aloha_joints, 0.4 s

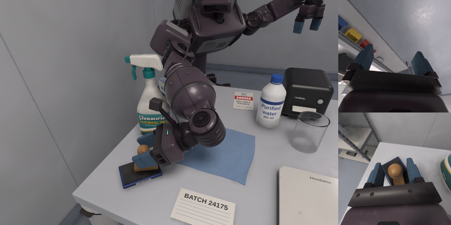R joints 131 55 -108 21 -122 100 106, 895 -589 72, -36 -84 -41, -92 39 1, 55. L joints 82 119 -11 133 -58 92 -126, 553 315 194, 0 0 -100, 0 100 0, 94. Torso joints 22. Camera 1266 -631 422, -80 26 -55, 35 93 -7
[1.435, 2.077, -0.184, 2.316, -1.013, 1.610, -2.199, 1.00, 2.281, 0.961, -1.885, 0.374, -2.137, 1.744, 1.848, 0.58, 0.022]

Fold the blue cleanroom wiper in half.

[1.437, 2.079, -0.186, 2.317, -1.012, 1.608, -2.200, 1.00, 2.316, 0.954, -1.883, 0.424, -2.137, 1.792, 1.864, 0.58, 0.022]
